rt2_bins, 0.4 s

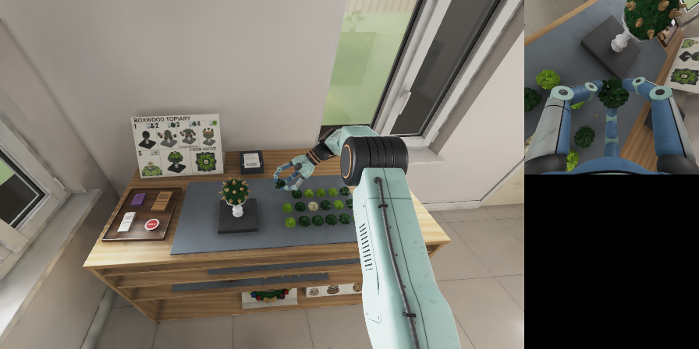R 591 -95 931, 9 72 -69, 99 -1 11, 33, tips 0 -22 146, 22 13 146, -22 13 146. Base. Head -20 42. Camera 52 181 1526, 70 -25 -67, -34 -94 0

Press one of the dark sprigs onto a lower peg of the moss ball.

0 119 145 136 181 130 115 223 128 128 129 127 128 128 128 128 128 128 128 128 128 128
